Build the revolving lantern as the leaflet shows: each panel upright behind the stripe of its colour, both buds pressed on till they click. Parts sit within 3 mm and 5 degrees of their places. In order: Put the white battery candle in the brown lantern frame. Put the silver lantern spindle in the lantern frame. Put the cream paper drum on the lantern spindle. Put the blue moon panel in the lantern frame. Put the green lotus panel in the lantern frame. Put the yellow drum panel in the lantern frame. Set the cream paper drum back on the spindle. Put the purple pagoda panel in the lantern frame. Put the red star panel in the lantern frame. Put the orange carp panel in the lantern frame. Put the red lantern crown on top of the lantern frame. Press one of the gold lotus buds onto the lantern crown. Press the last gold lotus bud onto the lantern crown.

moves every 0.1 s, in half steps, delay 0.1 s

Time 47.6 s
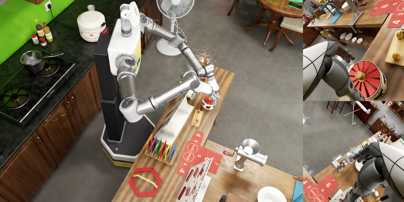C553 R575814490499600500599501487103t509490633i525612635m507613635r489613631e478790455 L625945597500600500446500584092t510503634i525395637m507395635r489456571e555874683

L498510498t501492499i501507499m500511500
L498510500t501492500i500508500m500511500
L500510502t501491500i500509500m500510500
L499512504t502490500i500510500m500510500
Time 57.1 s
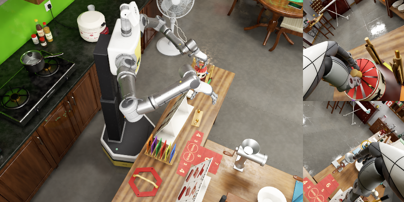C553 R576813490499600500599501487103t509490633i525612635m507613635r489613631e478790455 L611933667501600496402502522015t516467634i526435635m506436635r489453560e519873733

Lt500500499i500499500m500499500
Lt500501500i500499500m500499500
Lt499504500i500496500m500496500
Lt499508500i500491500m500490500r500502504
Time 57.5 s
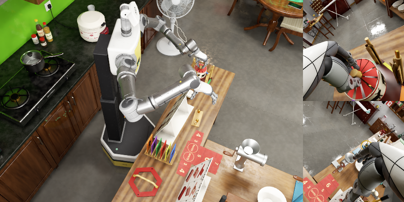C553 R576813490499600500599501487103t509490633i525612635m507613635r489613631e478790455 L611933667501600496402502522018t516468634i526433635m506434635r489453560e519873733

Lr500503507
Lt499503500r500503507
Lr500501506
Li499499500r500500504
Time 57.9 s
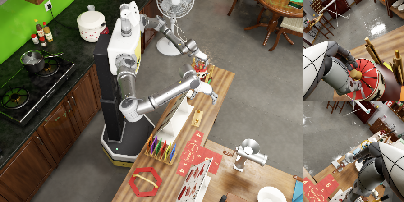C553 R575813490499600500599501487103t509490633i525612635m507613635r489613631e478790455 L611933667501600496402502522034t514475634i526425635m506425635r489457567e519873733

L498492502r500500503
L498474502
L498450500e516472512
L497426495500498500500e522462517
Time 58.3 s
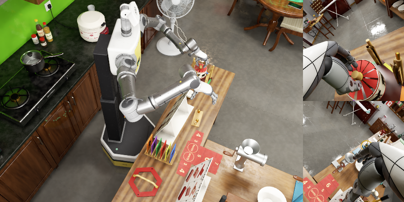C553 R576814491499600500599501487103t509490633i525612635m506613635r489613631e478790455 L611930667501600496402502522034t514475634i525424635m506424635r489457571e519872733

L495410489502496500500
L497402475502490502500
L500404458500486502500
L502408442502480502500
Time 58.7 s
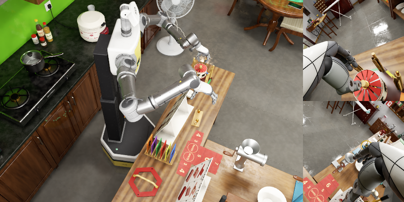C553 R575813491499600500599501487103t509490633i525612635m506613635r489613631e478790455 L611911663501600496401502517034t514475634i525424635m506424635r489457571e524865736

L501418434502478502500
L503428434502478502500
L501442446502482502500
L500466470502490500500
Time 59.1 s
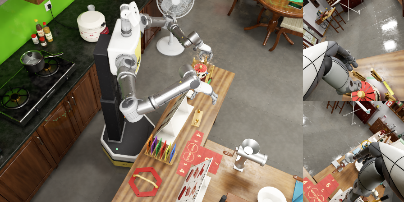C553 R576814490499600500599501487103t509490633i525612635m507613635r489613631e478790455 L612896650501600497400501502034t514475634i525424635m506424635r489457571e536865727

hold
hold
hold
L498500502
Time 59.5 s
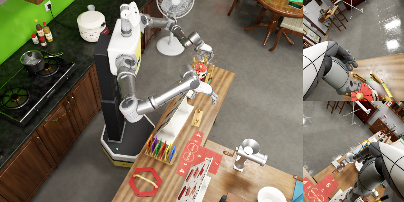C553 R575813490499600500599501487103t509490633i525612635m507613635r489613631e478790455 L612893648501600498400501499034t514475634i525424635m506424635r489457571e540865723

hold
L498500498
hold
hold
